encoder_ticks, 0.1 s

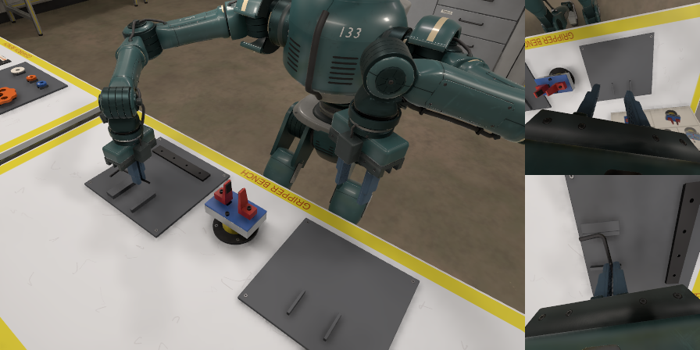R joints 76 46 -80 92 -102 91 127, 501 -246 872, 1 -3 -100, -99 -14 -1, 4. L joints 101 55 -80 113 -76 105 38, 399 230 1052, 1 0 -100, 38 92 0, 44. Torso joints 360. Base. Camera 825 345 1459, -60 -42 -68, -59 80 3
2912,2571,1139,3095,892,3085,3497,4,3200,2673,1143,3337,1180,3244,2482,44,360,0,0,2048

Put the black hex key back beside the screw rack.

2888,2576,1144,3073,895,3059,3539,1,3200,2674,1143,3337,1180,3244,2482,44,360,0,0,2048
